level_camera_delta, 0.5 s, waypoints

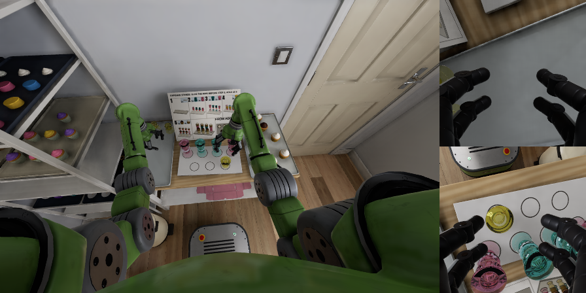R 31 614 384, -24 95 -19, -97 -21 13, 62, tips 19 -39 146, 18 39 146, -18 39 146, -18 -39 147. L -358 683 471, 10 99 10, -28 12 -95, 51, tips 19 34 146, 18 -34 147, -18 -34 146, -18 34 146. Base. Camera 796, 0 84 55, 100 0 0

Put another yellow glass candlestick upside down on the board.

R497459515456539535499t500500500i500500500m500500500r500500500 L500500500500500500501t500500500i500500500m500500500r500500500
